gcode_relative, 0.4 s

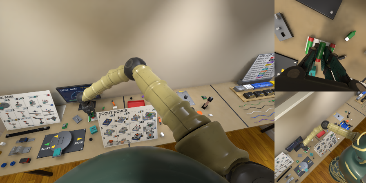R 689 284 830, 0 0 -100, 13 -99 0, 17. Base. Camera 129 -14 1673, 66 -12 -74, -18 -98 0

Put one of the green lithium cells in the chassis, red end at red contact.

G91 G1 X-3.7 Y-28.9 Z53.4 A0.0 B-0.1 C-4.3 S0.0
